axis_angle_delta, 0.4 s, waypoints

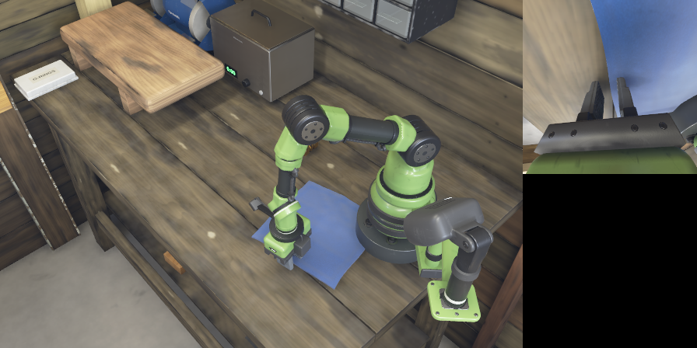R 235 96 22, -5 -7 -100, -57 -81 9, 24. Camera 206 801 979, 8 -70 -71, -100 -8 -4

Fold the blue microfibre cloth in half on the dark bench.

position: 0.0 0.0 -1.3; rotation: 0.55 -0.68 0.48 0.1
